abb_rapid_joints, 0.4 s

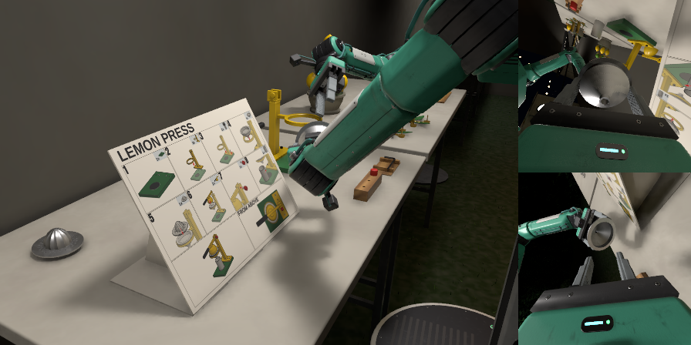R joints 47 14 -65 100 -93 56 23, 451 182 237, -23 84 -48, 53 -31 -79, 45. L joints 70 81 -119 105 14 53 -133, 423 321 179, 26 -96 -11, 94 28 -21, 88. Torso joints 800. Base. Camera 158 1221 500, 38 -84 -39, -91 -41 0
T_ROB_R: MoveAbsJ [47.2,14.2,-64.8,100.4,-93.2,55.9,23.4], vmax, fine, tool0;
T_ROB_R: g_MoveTo 44.7;
T_ROB_L: MoveAbsJ [70.4,80.8,-119.5,104.8,14.5,53.1,-132.8], vmax, fine, tool0;
T_ROB_L: g_MoveTo 88.2;
Set_torso [799.7];
Set_base [0.0,0.0,0.0];

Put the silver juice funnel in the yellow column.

T_ROB_R: MoveAbsJ [46.9,13.5,-65.0,99.9,-93.5,55.4,23.4], vmax, fine, tool0;
T_ROB_L: MoveAbsJ [62.2,67.1,-118.7,101.0,36.4,72.2,-134.2], vmax, fine, tool0;
T_ROB_L: g_MoveTo 75.0;
Set_torso [798.9];
Set_base [0.0,-0.1,0.0];
